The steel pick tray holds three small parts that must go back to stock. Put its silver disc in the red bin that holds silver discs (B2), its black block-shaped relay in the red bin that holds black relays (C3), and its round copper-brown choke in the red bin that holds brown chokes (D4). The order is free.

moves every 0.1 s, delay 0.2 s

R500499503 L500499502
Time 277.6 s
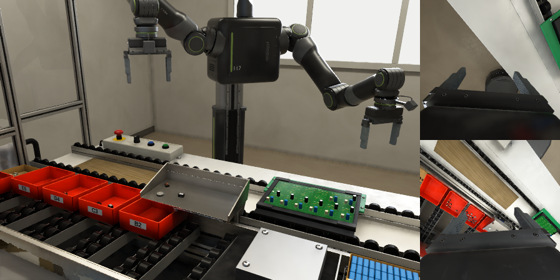C519 R453540513500600500595500532110e423458575 L638592513500600500405500468110e625564580

hold
R498499501499498500500
R495499499498496500500 L501500501
R492499497497493500500
R489499495496490500500
R487500494495488501500
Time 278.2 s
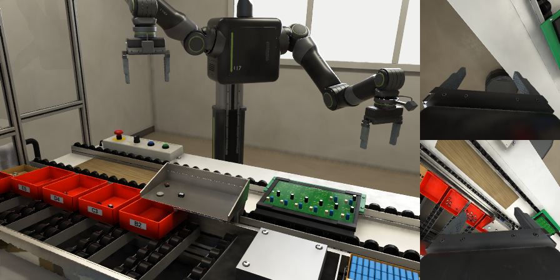C519 R451540511500600498593501538110e421460576 L639592513500600500405500468110e625564580

R484501492495486501500
R482503490494483502500
R480504488493481503500
R479506486492480504500
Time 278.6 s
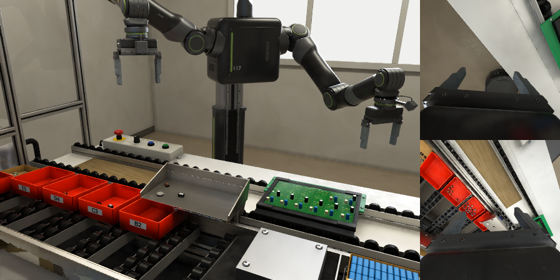C519 R444541506500599490582506557110e413469577 L638592513500600500405500468110e625564580

R478509485491479504500
R478512484491478505500e483545499
R479515482491477507500e488542497
R482517482492477509500
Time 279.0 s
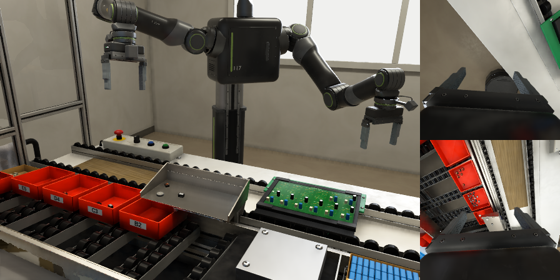C519 R436544499500598479563516576110e406482578 L639592513500600500405500468110e625564580

R486520481492477509500
R490523479493477510500
R495525477494477511500
R502527475495477512500
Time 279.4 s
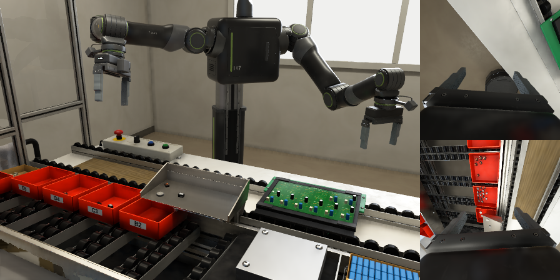C519 R428554488497594466525533591110e402508574 L639592513500600500405500468110e625564580

R509528475495477513500
R515527475496478513500
R521526476498478513500
R527525477500478514500
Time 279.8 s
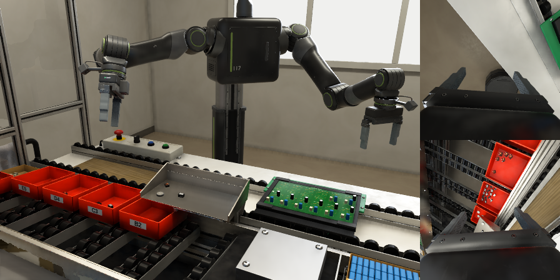C519 R430566477494591459491540591110e406528568 L638592513500600500405500468110e625564580

R533523478500479514500
R538520480501479513500
R541516482502480513500
R543513485502481512500
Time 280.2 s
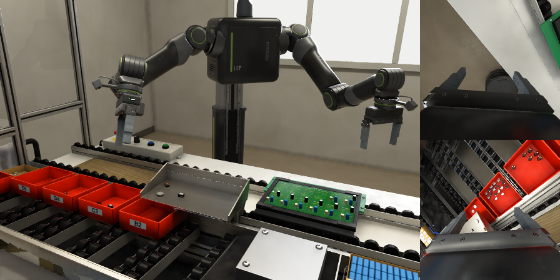C519 R442577467490590457454534582110e422550557 L639592513500600500405500468110e625564580

R543510488502482511500
R543507490503483511500
R542504492503484510500 L500499502
R540502494503485509500
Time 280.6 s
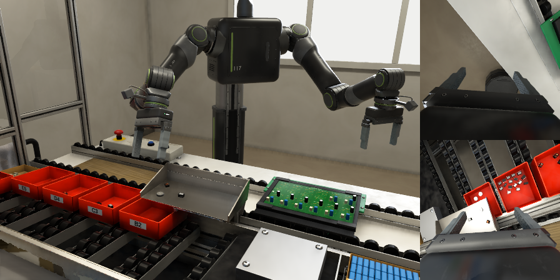C519 R463583459486589457425518563110e447564546 L639592513500600500405500468110e625564580

R536500497502487508500
R531499499502489507500
R526498499502491506500
R521497500502493505500
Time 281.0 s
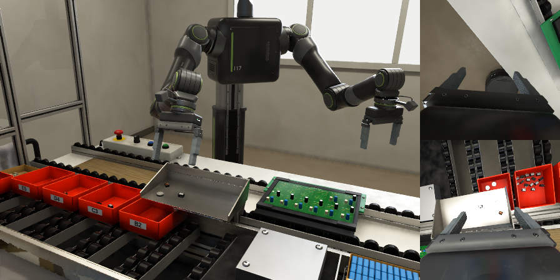C519 R479584457483589458412506547110e463567542 L639592513500600500405500468110e625564580

R515498501501495503500
R508498501500497501500
hold
hold
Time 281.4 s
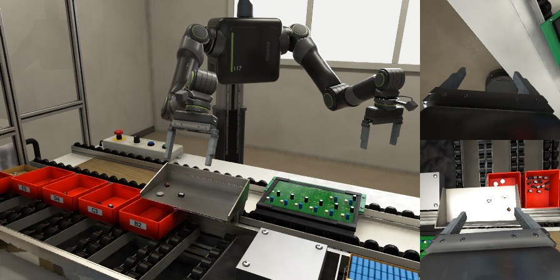C519 R485584457482589458408500540110e469568540 L639592513500600500405500468110e625564580

R500499501500500500500
hold
R501499501500500500460
R499503499500500500460
R497507495500500500460
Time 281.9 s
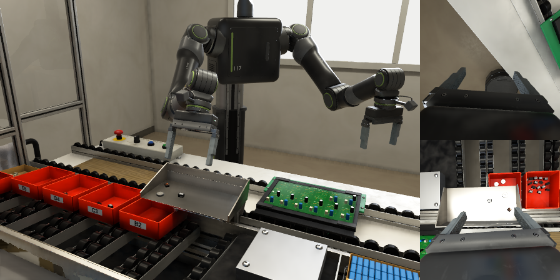C519 R485583457482589458408500539110e470567540 L639592513500600500405500468110e625564580

R496510492
R496511491499499500460
R495513490499499500460
R494515490500499501460
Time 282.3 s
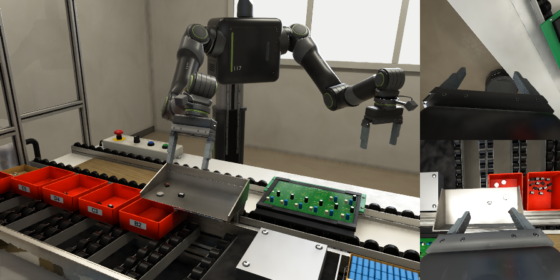C519 R484587454482589458408500539078e470567540 L639592513500600500405500468110e625564580

R495514491500499500472
R497513492
R497512494
R498512496
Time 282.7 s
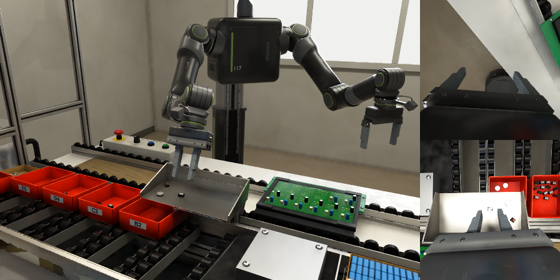C519 R482594449483589458407500538028e470566539 L639592513500600500405500468110e625564580

R499510498
R499508499
R499507500
R500506500500500501472
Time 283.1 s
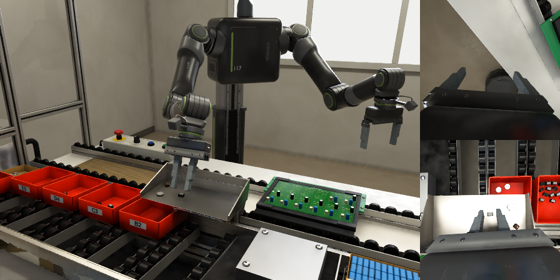C519 R481599446483589458407500538028e471566539 L639592513500600500405500468110e625564581

R500504500
hold
R500500502
R500500502
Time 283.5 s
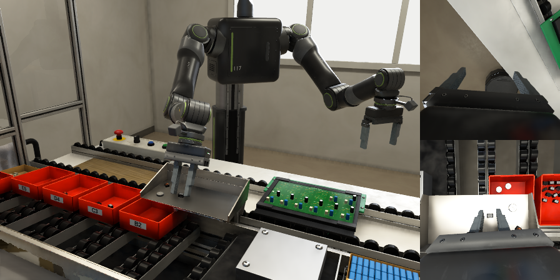C519 R481602446482589458407499538028e472567539 L639592513500600500405500468110e625564581

hold
hold
hold
hold
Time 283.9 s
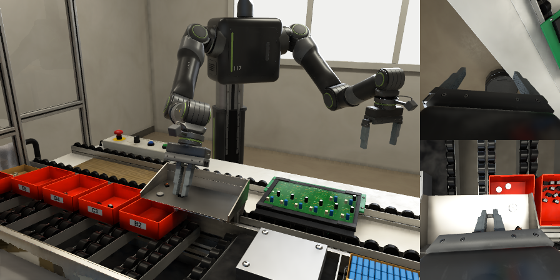C519 R481602446482589458407499538014e472567539 L639592513500600500405500468110e625564581

R500492503499501500500
R497485504498501500500
R487480508497501501500
R475480512497501502500
R464485515496501502500
R457491516495501502500
